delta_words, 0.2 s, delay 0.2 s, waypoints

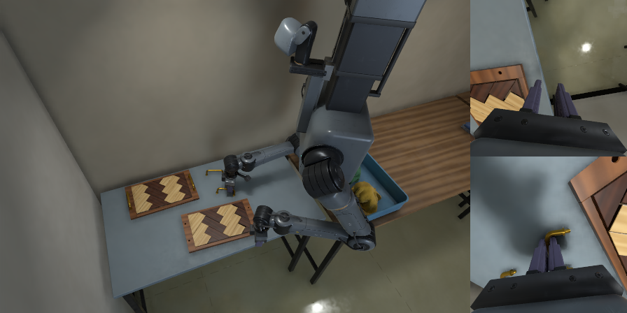R 22 1289 904, 0 100 0, -13 0 -99, 9. L 150 1227 586, 0 100 0, -1 0 -100, 30. Camera 1305, 3 75 66, 100 -4 0

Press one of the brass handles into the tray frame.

R left 1 up 9 close 3 L right 0 ccw 1
